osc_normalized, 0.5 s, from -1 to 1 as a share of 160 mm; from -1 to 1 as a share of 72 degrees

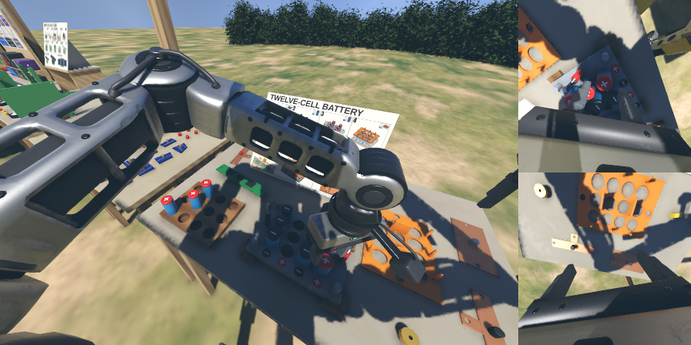R 380 -401 182, 0 0 -100, 99 12 0, 110. L 306 -87 106, 0 0 -100, -45 89 0, 50. Base. Head 12 41. Camera 123 17 460, 74 16 -65, 21 -98 0

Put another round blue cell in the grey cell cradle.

[0.000, 0.000, 0.000, 0.000, 0.000, 0.000, -1.00, 0.248, 0.516, 0.252, 0.000, 0.000, 0.000, 0.10, 0.000, 0.000, 0.000, 0.000, 0.000]
